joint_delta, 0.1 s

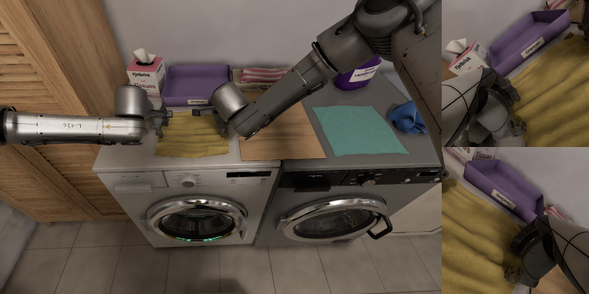R joints 103 28 -126 102 44 -48 126, 685 -1 20, 3 0 -100, 100 0 3, 40, tips 14 23 134, 25 78 135, 6 79 135, -11 80 132. L joints 67 59 -87 112 33 -61 89, 679 207 20, 3 0 -100, -100 -1 -3, 39, tips 14 -23 134, 25 -78 135, 6 -79 135, -11 -79 131. Torso joints 703. Base. Head 0 49. Camera 135 2 548, 66 0 -76, 0 -100 0

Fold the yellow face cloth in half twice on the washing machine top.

R497500500499498500501501t500500500i500500500m500499500r500500500 L498498500498498501500501t500500500i500500500m500500500r500500500 B500500500
